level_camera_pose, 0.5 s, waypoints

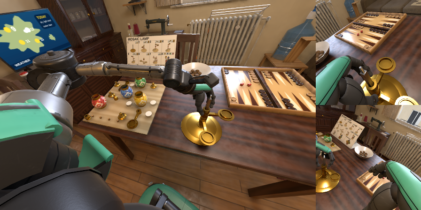R 434 130 133, -36 92 13, -12 -19 98, 96, tips 15 -12 123, 21 106 124, 4 106 125, -13 107 122, -28 104 102. L 156 336 283, 23 94 -25, -73 0 -68, 39, tips 14 -20 124, 24 -74 125, 6 -74 125, -10 -41 65, -22 -40 58. Base. Head 35 37. Camera 476, -8 72 69, 99 11 0
R608532283464592513488481598096t500500500i500500500m500500500r500500500l500500500 L539584321523594475427500432039t500500500i500500500m500500500r500500500l500500500 B500500500 E500500

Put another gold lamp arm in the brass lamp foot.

L519550333525596485449500414039r500500502l500501501
